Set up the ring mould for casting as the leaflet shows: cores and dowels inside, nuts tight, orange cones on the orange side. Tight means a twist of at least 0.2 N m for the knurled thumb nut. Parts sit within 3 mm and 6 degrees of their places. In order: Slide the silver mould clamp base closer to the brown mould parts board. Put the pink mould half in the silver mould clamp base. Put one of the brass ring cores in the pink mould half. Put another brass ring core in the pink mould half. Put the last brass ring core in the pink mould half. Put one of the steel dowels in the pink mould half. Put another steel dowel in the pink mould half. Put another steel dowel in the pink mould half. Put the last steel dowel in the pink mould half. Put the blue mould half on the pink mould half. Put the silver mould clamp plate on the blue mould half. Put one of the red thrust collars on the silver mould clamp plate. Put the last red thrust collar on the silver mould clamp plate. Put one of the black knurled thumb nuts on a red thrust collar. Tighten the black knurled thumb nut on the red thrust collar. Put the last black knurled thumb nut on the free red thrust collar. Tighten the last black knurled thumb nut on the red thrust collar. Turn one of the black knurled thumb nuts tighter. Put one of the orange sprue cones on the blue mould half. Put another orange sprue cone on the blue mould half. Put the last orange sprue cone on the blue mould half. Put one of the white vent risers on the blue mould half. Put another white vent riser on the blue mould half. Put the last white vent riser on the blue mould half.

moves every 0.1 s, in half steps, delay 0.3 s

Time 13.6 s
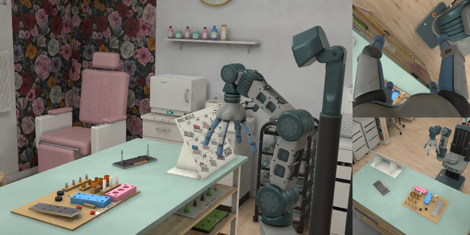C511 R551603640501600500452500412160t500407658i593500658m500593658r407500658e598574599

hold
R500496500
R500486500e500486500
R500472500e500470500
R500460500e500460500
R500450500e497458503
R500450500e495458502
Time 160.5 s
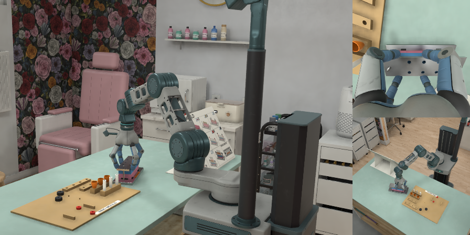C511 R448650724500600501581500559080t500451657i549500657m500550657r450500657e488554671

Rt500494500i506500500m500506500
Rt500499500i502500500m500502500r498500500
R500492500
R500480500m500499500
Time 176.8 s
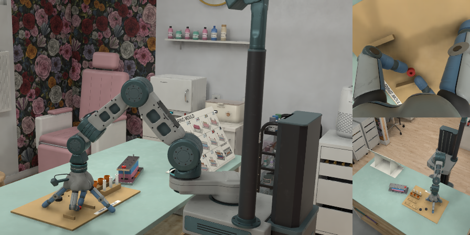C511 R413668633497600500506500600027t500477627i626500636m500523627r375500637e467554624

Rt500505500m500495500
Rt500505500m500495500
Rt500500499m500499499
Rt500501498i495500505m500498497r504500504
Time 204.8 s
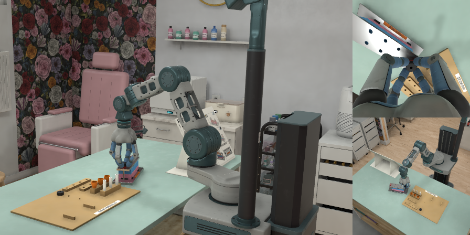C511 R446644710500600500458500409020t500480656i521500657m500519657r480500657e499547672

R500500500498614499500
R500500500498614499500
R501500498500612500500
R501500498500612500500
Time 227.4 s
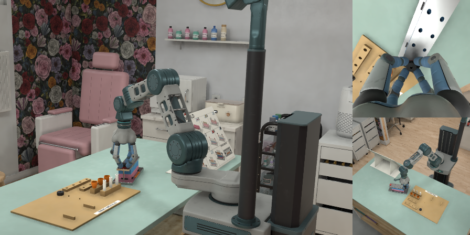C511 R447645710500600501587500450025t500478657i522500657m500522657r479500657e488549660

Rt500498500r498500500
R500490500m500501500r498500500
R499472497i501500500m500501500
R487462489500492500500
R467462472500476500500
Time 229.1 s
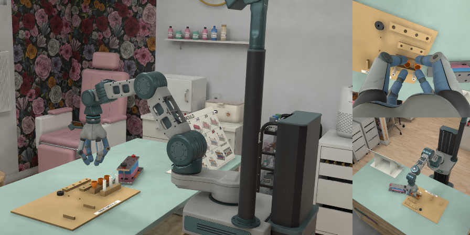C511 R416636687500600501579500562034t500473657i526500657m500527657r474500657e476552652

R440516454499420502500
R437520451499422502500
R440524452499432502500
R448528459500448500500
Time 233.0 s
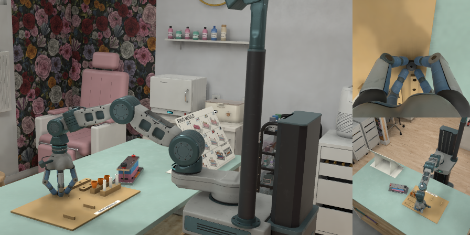C511 R388661667499600500471500596028t500477657i523500657m500525658r477500657e455574648

R501502498t500506496i491500495m500488494r509500495
R501500498t500510494i484500492m500482491r516500492
R501494498t500512494i483500491m500481490r517500491
R500490500t500511495m500482491
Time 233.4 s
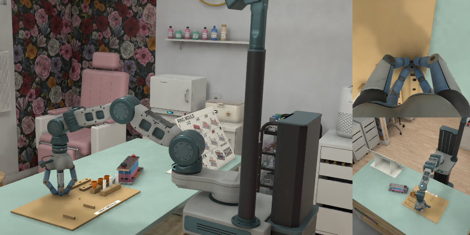C511 R388661667499600500471500596024t500481658i521500657m500523658r479500658e455574648

R499490502
R499494502i484500492
hold
hold
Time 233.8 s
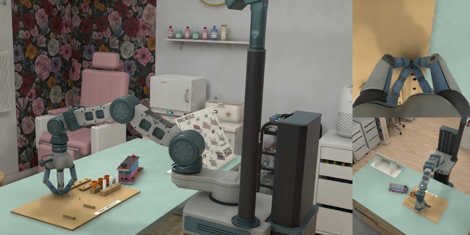C511 R388660666499600500471500596021t500481657i520500656m500522657r481500657e455573647

hold
R506488506500498500500
R512476515500494500500
R522472529500484500500
R531472540500472500500
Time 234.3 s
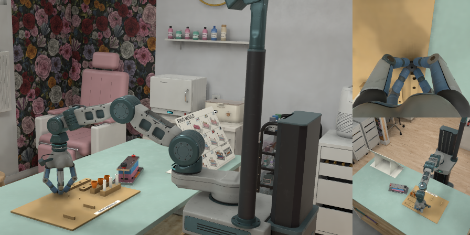C511 R388659667499600500471500596021t500481657i520500656m500522657r481500657e455573648

R542472557500456500500
R549472567500442500500
R556472576500426500500
R559472580501414498500
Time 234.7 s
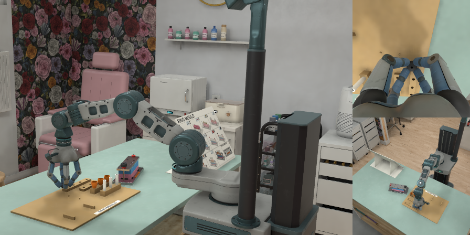C511 R393654672499600500460500592021t500481657i520500656m500522657r481500657e459568651

R561476582501404498500
R558480583501400498500
R558482583500398500500
R557484581500398500500
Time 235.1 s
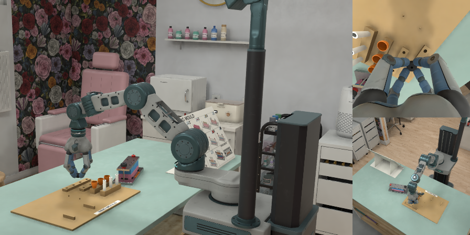C511 R404648687499600500420499559021t500481657i520500656m500522657r481500657e468562659

R556484578501398498500
R554486576501398498500
R556488576500398500500
R562488578500398500500
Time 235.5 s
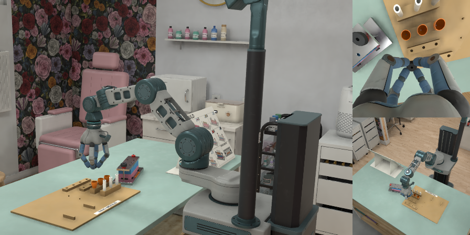C511 R417644705499600499401499489021t500481657i520500656m500522657r481500657e477559670

R563488581500398500500
R563488581500400500500
R564490583502406501500
R563492583502414501500
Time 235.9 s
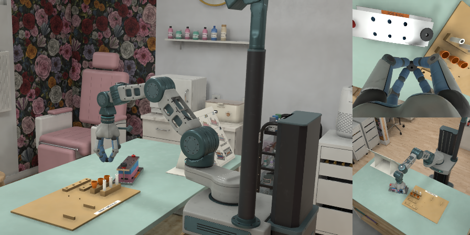C511 R429641721500600499435500424021t500481657i520500656m500522657r481500657e486559680

R557496574501430498500
R548500565501444498500
R538506551500458500500
R530508542502470501500
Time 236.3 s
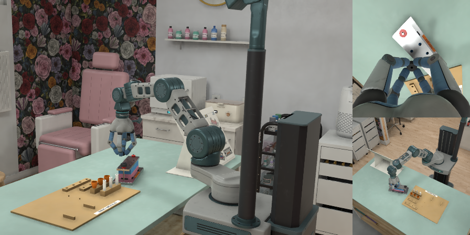C511 R443639739500600500498500400021t500481657i520500656m500522657r481500657e494561690

R520510528502484501500
R511512517500492500500
R504508508
hold
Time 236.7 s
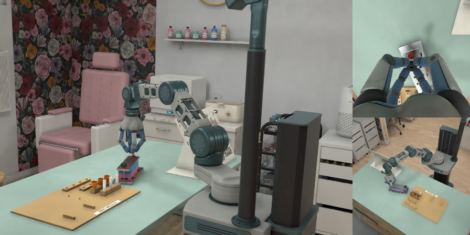C511 R452640750501600500531500405021t500482657i520500656m500522657r481500657e498564696

hold
hold
hold
R497500501
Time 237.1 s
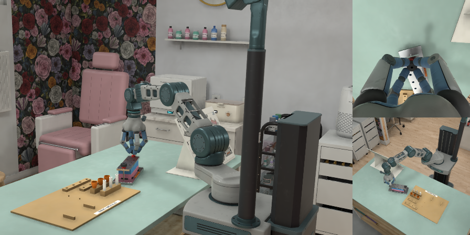C511 R453642753501600500535500406021t500482657i520500656m500522657r481500657e499566698

R495500502
R495504502
R497506501
R499506502
R499506502
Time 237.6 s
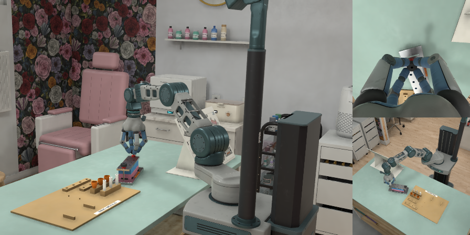C511 R453641753500600500534500406021t500482657i520500656m500522657r481500657e499566698

R500506500
hold
Rt500510495i483500491m501482492
Rm501482492
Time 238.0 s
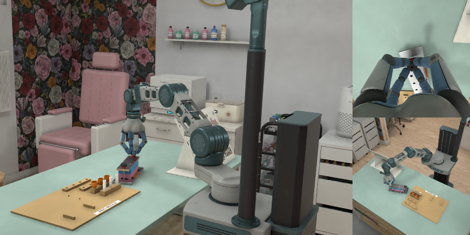C511 R453643753501600500534500406021t500482657i520500657m500522657r481500656e498567699

Rm501482492
R498502499500506500500t500511495i481500490m501481491r517500491
R498502499500546500500t500511494i480500489m501480489r518500490
R498502499500588500500t500512494m502480489
R496502499500610500500m502480490
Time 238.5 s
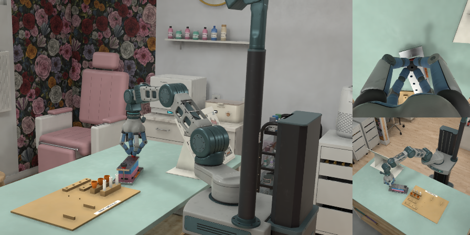C511 R453643753501600500534500406021t500482657i520500657m500522657r481500656e498567699

R496502499500614500500m502480490
R496502499500614500500m502480490
R496502499500614500500m502480490
R494502498500614500500m502480490
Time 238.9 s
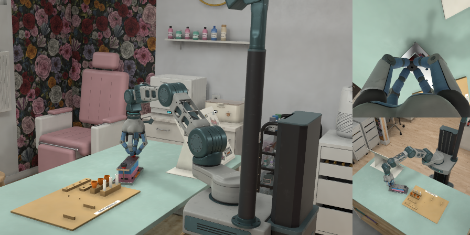C511 R453643753500600500472500404020t500482656i521500657m500521657r481500656e497566698

R494502498500614500500m502480490
R494502500500614500500m502481490
R494502500500614500500m502481490
R492502499500614500500m502481490
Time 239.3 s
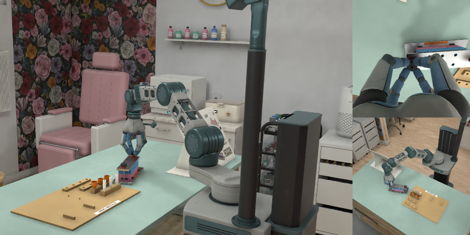C511 R453643753500600499410500456020t500482657i521500657m500521657r481500656e496565697

R491502501500616500500m502481490
R491502501500616500500i479499489m502481491
R491502501502614501500m502481491
R491502501502614501500i480499489m502481491r518499490
